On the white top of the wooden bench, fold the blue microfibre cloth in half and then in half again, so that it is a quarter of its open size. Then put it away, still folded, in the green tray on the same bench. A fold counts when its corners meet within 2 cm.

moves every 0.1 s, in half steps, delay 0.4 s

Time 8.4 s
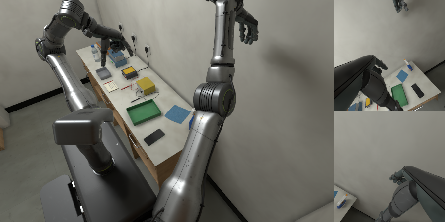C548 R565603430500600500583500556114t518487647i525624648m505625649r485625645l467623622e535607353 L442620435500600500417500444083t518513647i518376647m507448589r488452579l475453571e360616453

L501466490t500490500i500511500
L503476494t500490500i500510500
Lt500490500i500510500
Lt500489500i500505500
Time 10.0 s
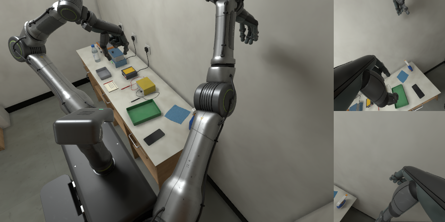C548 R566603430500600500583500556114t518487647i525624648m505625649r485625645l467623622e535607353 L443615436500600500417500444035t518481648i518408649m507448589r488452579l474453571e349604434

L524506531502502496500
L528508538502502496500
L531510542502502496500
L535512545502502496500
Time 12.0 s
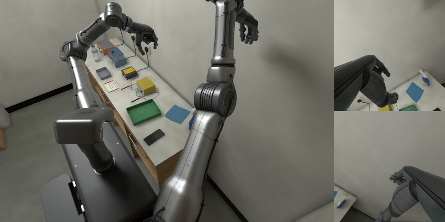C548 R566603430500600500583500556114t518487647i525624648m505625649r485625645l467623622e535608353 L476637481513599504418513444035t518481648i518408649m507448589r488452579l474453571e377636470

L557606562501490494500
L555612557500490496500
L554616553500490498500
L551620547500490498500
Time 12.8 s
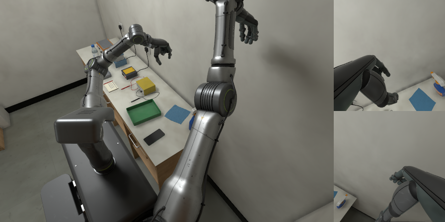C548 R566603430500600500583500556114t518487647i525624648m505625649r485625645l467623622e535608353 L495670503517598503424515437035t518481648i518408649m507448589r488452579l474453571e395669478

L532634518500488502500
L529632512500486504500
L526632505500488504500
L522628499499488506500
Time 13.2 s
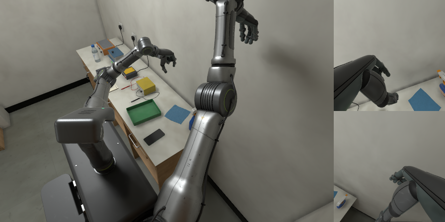C548 R566603430500600500583500556114t518487647i525624648m505625649r485625645l467623622e535608353 L502691509516599503428514432035t518481648i518408649m507448589r488452579l474453571e402688476

L519626494499488506500
L515622490497488506500
L512618485499490506500
L510612483499490506500
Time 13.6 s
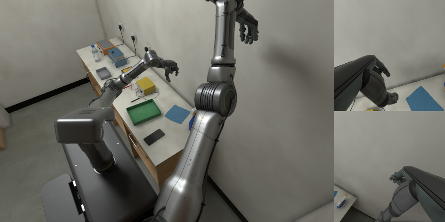C548 R566603430500600500583500556114t518487647i525624648m505625649r485625645l467623622e535608353 L506713511514599503433512427035t518481648i518408649m507448589r488452579l474453571e408705471

L509606479499492508500
L505600476499492508500
L503594474499492508500
L503586474499492506500
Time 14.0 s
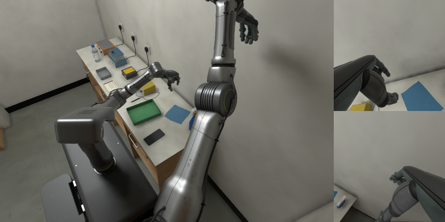C548 R566603430500600500583500556114t518487647i525624648m505625649r485625645l467623622e535608353 L508732510510599503437509423035t518481648i518408649m507448589r488452579l474453571e413719463

L501580474499494506500
L501572474499494506500
L499564474499496506500
L499556474499496506500
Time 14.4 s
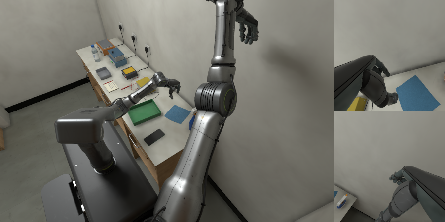C548 R566603430500600500583500556114t518487647i525624648m505625649r485625645l467623622e535608353 L509748507506600502440505420035t518481648i518408649m507448589r488452579l474453571e416730455

L499546478499496506500
L499538480
L498532482
L498524486500498502500
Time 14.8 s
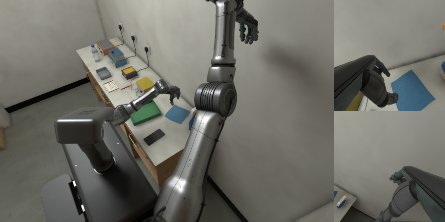C548 R566603430500600500583500556114t518487647i525624648m505625649r485625645l467623622e535608353 L509760503503600501442503418035t518481648i518408649m507448589r488452579l474453571e418737448

L499516490
L499508492
hold
hold
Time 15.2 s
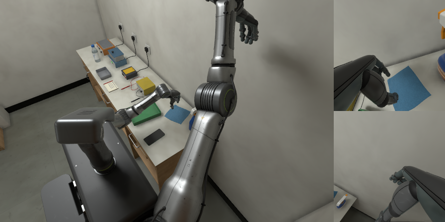C548 R566603430500600500583500556114t518487647i525624648m505625649r485625645l467623622e535608353 L509766500501600501443501418035t518481648i518408649m507448589r488452579l474453571e419741444

hold
hold
hold
hold
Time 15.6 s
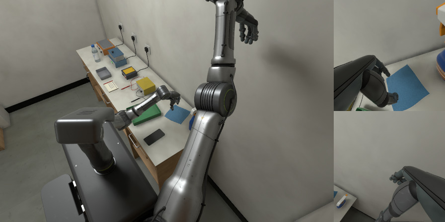C548 R566603430500600500583500556114t518487647i525624648m505625649r485625645l467623622e535608353 L509767500501600501444501417035t518481648i518408649m507448589r488452579l474453571e419741443

L499494496
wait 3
L507520509500498500500
L513544524500496500500
L518564534
L519572539500494500500
L519574541
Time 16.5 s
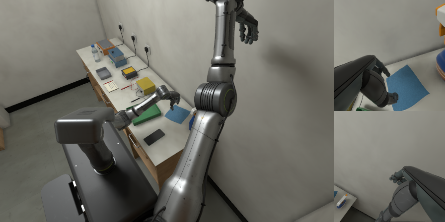C548 R566603430500600500583500556114t518487647i525624648m505625649r485625645l467623622e535608353 L509767500501600501444501417035t518481648i518408649m507448589r488452579l474453571e420741443

L519576541502494500500
L519574541502494500500
L521574539502494500500
L521574541502494498500
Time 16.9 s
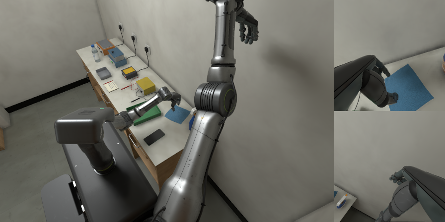C548 R566603430500600500583500556114t518487647i525624648m505625649r485625645l467623622e535608353 L511775504500600500445500416035t518481648i518408649m507448589r488452579l474453571e423742442

L521574541502494498500
L519574541
L517580538502494500500t500499500
L513604540t501493500i500494501
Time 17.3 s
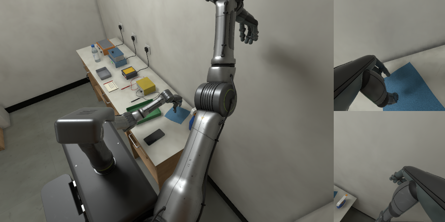C548 R566603430500600500583500556114t518487647i525624648m505625649r485625645l467623622e535608353 L515789512500600499448499414035t518481648i518408649m507448589r488452579l474453571e431742441

L515626544502492502500t501486500i499489502
L511642542t502484500i499495502m500500499r500500499
R511512528 L504516513498500500500t503469499i500500502m500500497r500499497l501500497
R507508523 L504514513498500500500t504460496i502511498m500500496r500500496
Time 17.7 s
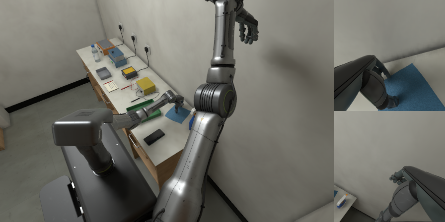C548 R564602427500600500583500556114t518487647i525624648m505625649r485625645l467623622e535607354 L519793519501600500450500413044t516496647i519419647m507448589r488452579l474453571e440737445

Lt504457495i502513497m500500496l501499497
L498514498t503461494i501513496m500500496r500500497l501499497
Lt503466493i501512496m500500496r500500497l501499497
R495494489 L491512493t502476494i501510497m500500496r500500497l500500497
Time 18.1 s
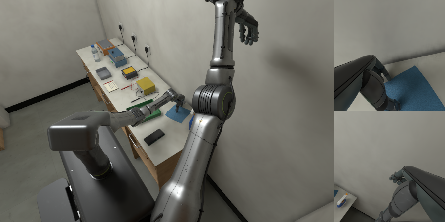C548 R565603428500600500583500556114t518487647i525624648m505625649r485625645l467623622e534608353 L521794522499600496451496413036t517493648i520431644m507448586r488452577l475453569e444733447

Lt502484496i502510498m500500496r500499497l500500497
L495508495t502483495i502512496m500500496r500499497
L495508495t502481494i502514495m500500497r500499497l500499497
R499500496 L495506493t502479493i502517493m500499497r499499497
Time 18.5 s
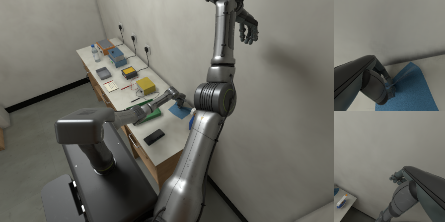C548 R565603430500600500583500556114t518487647i525624648m505625649r485625645l467623622e535608353 L522794523499600495451495413000t519460644i521443641m507448581r488452573l475452565e443734447

L493504493t502478493
L493502493t503476492i503519492m500498498r499499498l500499499
L495502495t503475491i504520491r500498499
L497500496t503473490i504521490r500498499
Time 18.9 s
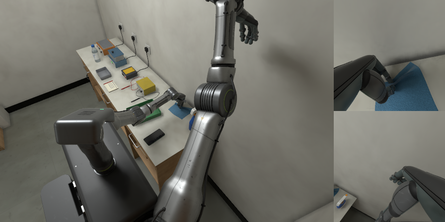C548 R566603430500600500583500556114t518487647i525624648m505625649r485625645l467623622e535607353 L522794523500600496451497413000t519460645i522443644m508448577r489451569l475452562e443734447

Lt503472490i504521490
L499500496t502475492i503517493r500499499
Lt502482495i502511496
L497500496t501486496i501507498
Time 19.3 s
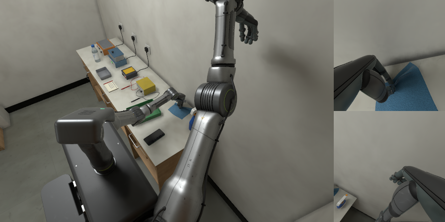C548 R565603430500600500583500556114t518487647i525624648m505625649r485625645l467623622e535608353 L521793523500600497451497413000t518461647i521445645m508446574r488449567l474451561e442734447

Lt501489497i500504499
Lt501492499i499502500
Lt501494499i499500500m500501501r500500501
Lt502496499i500499500m500501503r500501502l501501502
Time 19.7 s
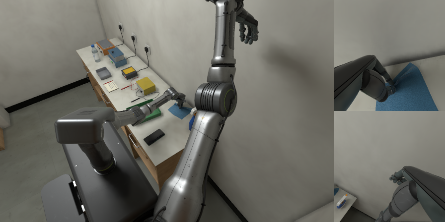C548 R565603430500600500583500556114t518487647i525624648m505625649r485625645l467623622e535608353 L522793523500600497451497413000t518462648i522445647m508446574r488449566l474451561e442734447

Lt501494499i500502499m500501504r500501504l501501503
Li500501500m500501505r500502504l501501504
Lt501494499i500499500m500501505r500501504l501501504
Lt501495499m500501505r500501504
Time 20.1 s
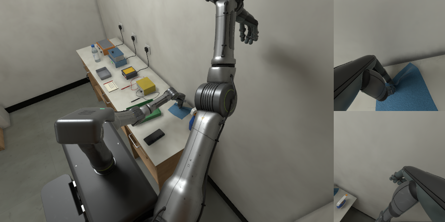C548 R565603430500600500583500556114t518487647i525624648m505625649r485625645l467623622e535608353 L522793523500600497451497413000t517462648i521444648m508447575r488449567l474451561e442734447

Lm500500504l500501503
Lm500500503r500501503
Lt501496500m500500502l500500502
Lm500500502
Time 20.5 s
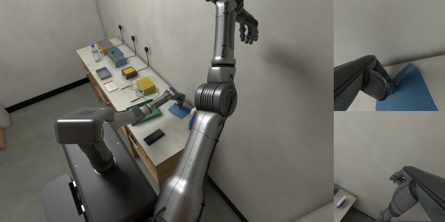C548 R565603430500600500583500556114t518487647i525624648m505625649r485625645l467623622e535608353 L521793523500600497451497413000t517461648i521444648m507448582r488451573l475452566e442734447

Lr500500501
Lt501495499l500500501
Lm500500501r500500501
L495502493
L493500489
L492500487506500501500
L492500485508500501500
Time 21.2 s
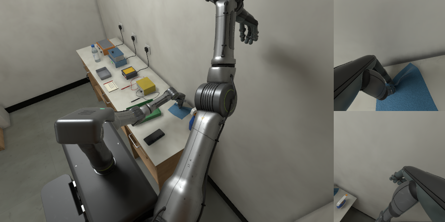C548 R565603430500600500583500556114t518487647i525624648m505625649r485625645l467623622e535608353 L522793523500600497451497413000t517461649i521444648m507448586r488452576l474453569e442734447

L490500483508500501500
L492500483
L492500485r500500501
L492502485
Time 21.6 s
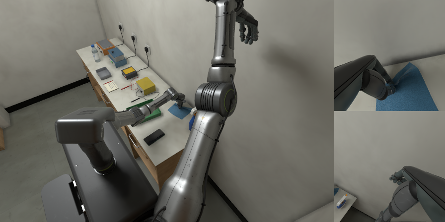C548 R566603430500600500583500556114t518487647i525624648m505625649r485625645l467623622e535608353 L521793523500600499451499413000t517461649i521444648m507448587r488452577l474453569e441736446

L492502485
L492502485
L492502485
L492502485
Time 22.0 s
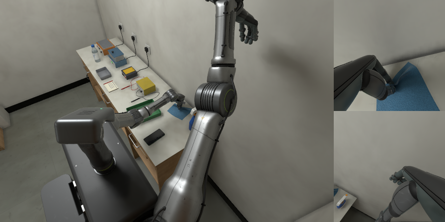C548 R565603430500600500583500556114t518487647i525624648m505625649r485625645l467623622e535608353 L520793521500600501451500413000t517461649i521444648m507448587r488452577l474453569e439738444

L492502485
L490502485
L490502485
L492500485
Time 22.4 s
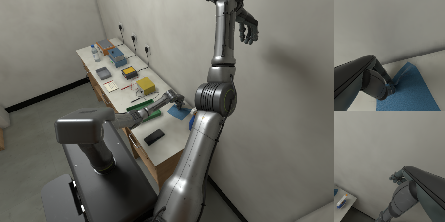C548 R565603430500600500583500556114t518487647i525624648m505625649r485625645l467623622e535608353 L519793519500600501451501413000t517461649i521444648m507448587r488452578l474453569e437739443

L494490487
L495474489
L497442492500502500500
L498412486500508500500
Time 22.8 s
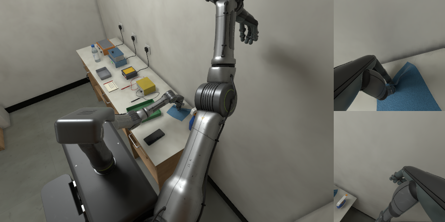C548 R566603430500600500583500556114t518487647i525624648m505625649r485625645l467623622e535608353 L518793518500600501451500413000t517461649i521444648m507448587r488452578l474453569e436740443

L496400465500520500500
L492406449500530500500
L492434453500526500500
L494462469
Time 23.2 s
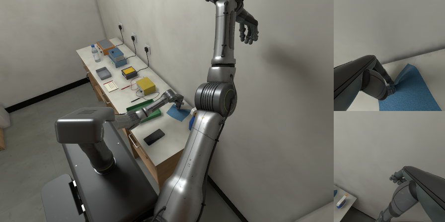C548 R566603430500600499583500556114t518487647i525624648m505625649r485625645l467623622e535608353 L517786516500600501450501413000t517461649i521444648m507448587r488452578l474453569e433740443

hold
L499494494
hold
hold
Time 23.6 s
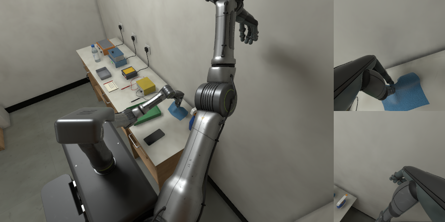C548 R565603430500600500583500556114t518487647i525624648m505625649r485625645l467623622e535608353 L517774510500600502439501421000t517461649i521444648m507448587r488452578l474453569e428739445

hold
hold
hold
hold
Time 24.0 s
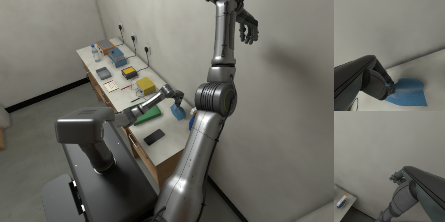C548 R566603430500600500583500556114t518487647i525624648m505625649r485625645l467623622e535608353 L517774510500600501439501421000t517461649i521444648m507448587r488452578l474453569e428739445

hold
hold
hold
hold
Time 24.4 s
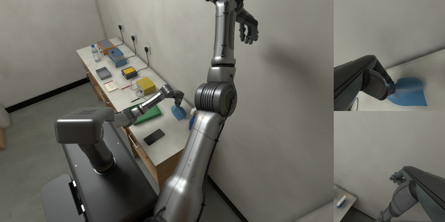C548 R565603430500600500583500556114t518487647i525624648m505625649r485625645l467623622e535608353 L516774509500600501439501421000t517461649i521444648m507448587r488452578l474453569e428739445

hold
hold
hold
hold
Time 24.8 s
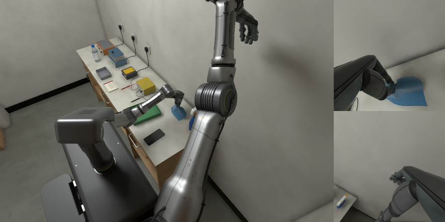C548 R565603430500600500583500556114t518487647i525624648m505625649r485625645l467623622e535608353 L517774510500600501439501421000t517461649i521444648m507448587r488452578l474453569e428739445

hold
hold
hold
hold
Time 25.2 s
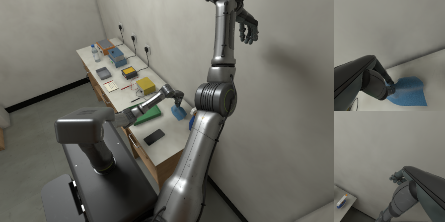C548 R565603430500600500583500556114t518487647i525624648m505625649r485625645l467623622e535608353 L517774510500600501439501421000t517461649i521444648m507448587r488452578l474453569e428739445

hold
hold
hold
hold
hold
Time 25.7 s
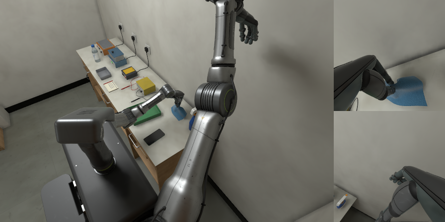C548 R565603430500600500583500556114t518487647i525624648m505625649r485625645l467623622e535608353 L517774510500600501439501421000t517461649i521444648m507448587r488452578l474453569e428739445

hold
hold
hold
hold
hold
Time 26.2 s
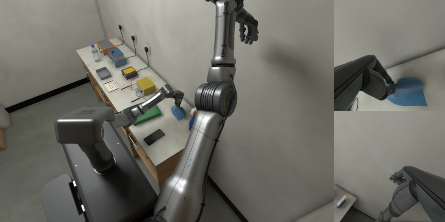C548 R565603430500600500583500556114t518487647i525624648m505625649r485625645l467623622e535608353 L517774509500600501439501421000t517461649i521444648m507448587r488452578l474453569e428739445

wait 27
L497514494
L493532491
L491550489498500502500
L491554489
L491556489
L491552489
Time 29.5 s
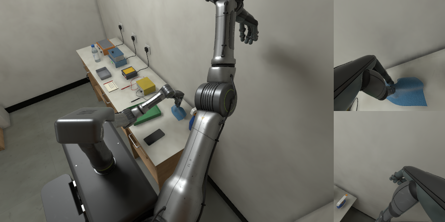C548 R566603430500600500583500556114t518487647i525624648m505625649r485625645l467623622e535608353 L516776509500600501439501421000t517461649i521444648m507448587r488452578l474453569e428740445

L493538489
hold
hold
hold
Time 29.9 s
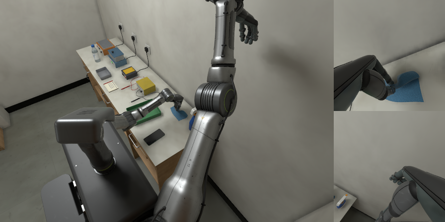C548 R566603430500600500583500556114t518487647i525624648m505625649r485625645l467623622e535608353 L515785508499600500438499421000t517461649i521444648m507448587r488452578l474453569e427743441

hold
hold
hold
hold
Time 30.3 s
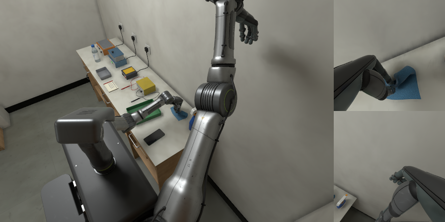C548 R565603430500600500583500556114t518487647i525624648m505625649r485625645l467623622e535608353 L515788507499600500439499421000t517461649i521444648m507448587r488452578l474453569e427744440

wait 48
L509490507500506500500
L520486519500512500500
L531480528500516500500
L532482530500518500500
L536486531500518498500
L536492531500518498500
L536496531502520498500
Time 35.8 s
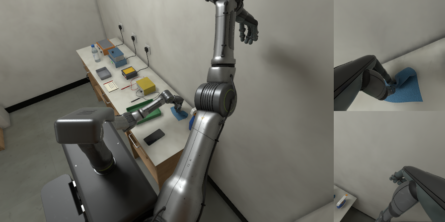C548 R565603430500600500583500556114t518487647i525624648m505625649r485625645l467623622e535608353 L517787510499600500435499424000t517461649i521444648m507448587r488452578l474453569e429741442

L535498529502518500500
L524500519502514500500
L513498510
hold
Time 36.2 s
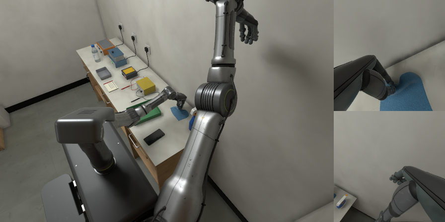C548 R566603430500600500583500556114t518487647i525624648m505625649r485625645l467623622e535608353 L523786515499600500427499431000t517461649i521444648m507448587r488452578l474453569e435736447

hold
hold
hold
hold
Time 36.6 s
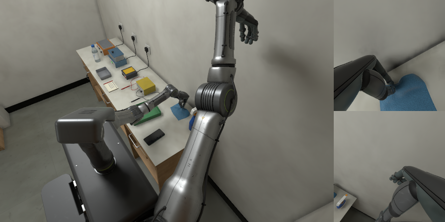C548 R566603430500600500583500556114t518487647i525624648m505625649r485625645l467623622e535608353 L526786518499600500423499436000t517461649i521444648m507448587r488452578l474453569e439734449

hold
hold
hold
hold
hold
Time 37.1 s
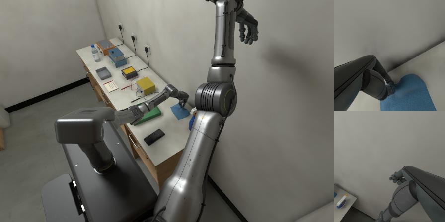C548 R566603430500600500583500556114t518487647i525624648m505625649r485625645l467623622e535608353 L526786518499600500423500436000t517461649i521444648m507448587r488452578l474453569e439734448

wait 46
L498500498t501496499i500498500l501501501
L496502500t501501500i499490503m500500501
L494504501500502500500t501510499i497477503r500500501
L494504503t501514499i497472502m500500502l500500501
L494502503i498477499m500500501
L494502503500502500500
L494502503500504500500
L494504503
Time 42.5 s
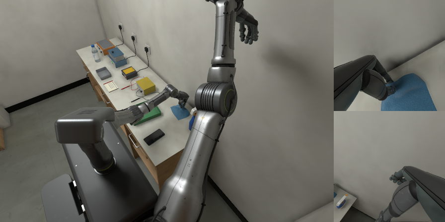C548 R566603430500600500583500556114t518487647i525624648m505625649r485625645l467623622e535608353 L526787519499600500423499436009t518466648i519430651m507448587r489452578l475454570e439733449

L494504503
L494504501500502500500
hold
hold
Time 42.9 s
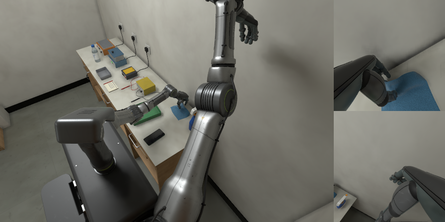C548 R565603430500600500583500556114t518487647i525624648m505625649r485625645l467623622e535608353 L525788519499600500422499437027t518475648i518413649m508448588r488452579l475454571e439733449

L498498498
hold
hold
hold
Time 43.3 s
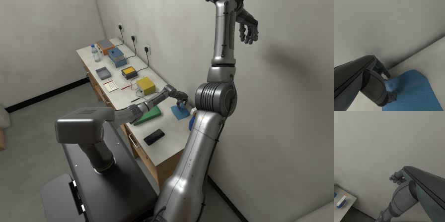C548 R565603430500600500583500556114t518487647i525624648m505625649r485625645l467623622e535608353 L524789520499600500421499438027t518476648i518413649m508448588r488452579l475454571e439733449

L495472493500508498500t500496501i500504500
L490452487500514498500t500495501i500506500
L475446473502522498500t500495500
L463460459500526500500t500495500i500506500
L452486450500526500500t500491498i501508498m500500499r500500499l500500499
L450510449500524500500t499500500i500502500m500499500r499500500l501500500
